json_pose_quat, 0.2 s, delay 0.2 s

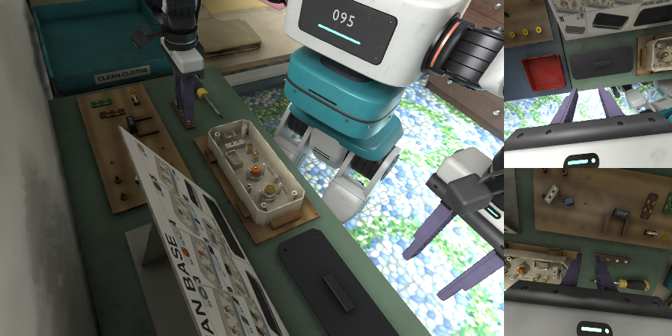R 375 -222 77, 0 0 -100, -33 -94 -1, 31. L 438 360 190, 0 0 -100, -33 -94 0, 50. Base. Camera 765 289 583, -54 -40 -74, -67 74 9
{"right": {"position": [0.375, -0.222, 0.077], "rotation": [0.002, -0.986, 0.167, -0.002], "gripper": 0.031}, "left": {"position": [0.438, 0.360, 0.190], "rotation": [0.000, -0.986, 0.167, -0.001], "gripper": 0.050}, "base": [0.000, 0.000, 0.000]}

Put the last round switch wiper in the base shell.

{"right": {"position": [0.375, -0.318, 0.078], "rotation": [-0.001, -0.986, 0.167, -0.001]}, "left": {"rotation": [0.001, -0.986, 0.167, -0.001]}}
